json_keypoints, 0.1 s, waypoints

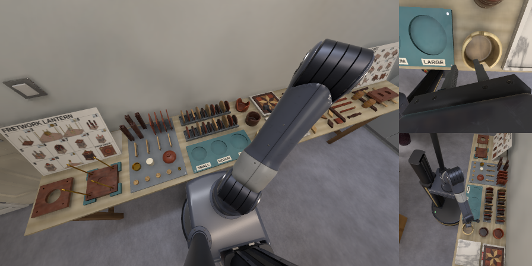R 334 -314 913, 0 0 -100, 44 -90 0, 40. Base. Head -12 57. Camera 9 138 1564, 53 -11 -84, -20 -98 0
{"arm": {"points": [333.8, -313.8, 1032.5, 320.7, -287.3, 912.5, 346.8, -341.0, 912.6]}, "base": [0.0, 0.0, 0.000], "head": [-0.202, 1.001]}

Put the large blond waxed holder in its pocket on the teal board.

{"arm": {"points": [333.8, -313.9, 1002.5, 320.7, -287.3, 882.5, 346.8, -341.0, 882.6]}, "base": [-0.2, -0.5, 0.000], "head": [-0.209, 0.999]}
